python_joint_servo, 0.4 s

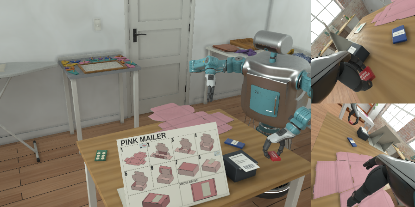R joints 88 60 -53 130 77 -80 31, 489 -189 138, 0 0 -100, 82 58 0, 96, tips 15 -12 123, 21 106 124, 4 106 125. L joints 89 46 -57 65 83 -69 -22, 693 334 71, 0 0 -100, -83 56 0, 35, tips 15 -20 124, 21 -70 125, 4 -71 125. Torso joints 149. Base. Camera 1826 772 801, -62 -68 -41, -74 67 1
right.servo_j([1.530, 1.044, -0.919, 2.263, 1.343, -1.397, 0.537])
right.gripper.move(0.096)
right.move_thumb(0.015, -0.012, 0.123)
right.move_index(0.021, 0.106, 0.124)
right.move_middle(0.004, 0.106, 0.125)
left.servo_j([1.557, 0.805, -0.988, 1.140, 1.452, -1.197, -0.379])
left.gripper.move(0.035)
left.move_thumb(0.015, -0.020, 0.124)
left.move_index(0.021, -0.070, 0.125)
left.move_middle(0.004, -0.071, 0.125)
torso.move(0.149)
base.move(0.000, 0.000, 0.000)

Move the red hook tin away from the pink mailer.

right.servo_j([1.532, 1.044, -0.919, 2.263, 1.343, -1.398, 0.538])
left.servo_j([1.455, 0.839, -0.957, 1.082, 1.477, -1.121, -0.487])
left.gripper.move(0.020)
left.move_thumb(0.015, -0.032, 0.122)
left.move_index(0.021, -0.063, 0.123)
left.move_middle(0.004, -0.067, 0.124)
